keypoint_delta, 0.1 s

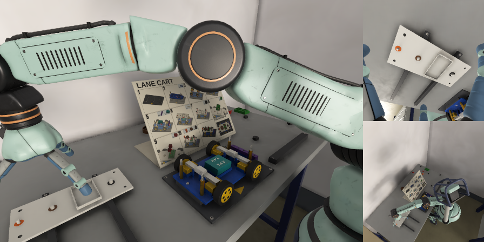R -291 276 320, 6 100 4, 77 -7 63, 142, tips 0 -106 129, 92 53 131, -92 53 131. Base. Camera 360, 0 37 93, 100 0 0

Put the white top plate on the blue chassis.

R500513501500500500499500500i500500500m500500500 B500500500
